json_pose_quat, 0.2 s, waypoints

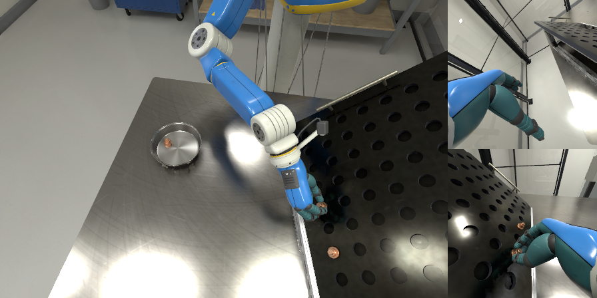R 697 -295 91, 27 60 -75, 89 -45 -4, 10, tips 15 33 125, 24 58 126, 7 58 126. L 558 213 371, 0 0 -100, -100 0 0, 96, tips 15 12 123, 21 -106 124, 4 -106 125. Base. Camera 811 -548 640, -50 13 -86, 26 96 -1
{"right": {"position": [0.697, -0.295, 0.091], "rotation": [0.200, -0.802, -0.483, -0.290], "gripper": 0.010, "thumb": [0.015, 0.033, 0.125], "index": [0.024, 0.058, 0.126], "middle": [0.007, 0.058, 0.126]}, "left": {"position": [0.558, 0.213, 0.371], "rotation": [0.000, 0.707, -0.707, -0.001], "gripper": 0.096, "thumb": [0.015, 0.012, 0.123], "index": [0.021, -0.106, 0.124], "middle": [0.004, -0.106, 0.125]}, "base": [0.000, 0.000, 0.000]}

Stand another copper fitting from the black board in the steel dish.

{"right": {"position": [0.697, -0.294, 0.088], "rotation": [0.201, -0.802, -0.483, -0.288], "gripper": 0.000, "thumb": [0.017, 0.050, 0.119], "index": [0.022, 0.050, 0.123], "middle": [0.006, 0.052, 0.122]}, "left": {"position": [0.558, 0.213, 0.370], "rotation": [0.001, 0.707, -0.707, -0.001]}}
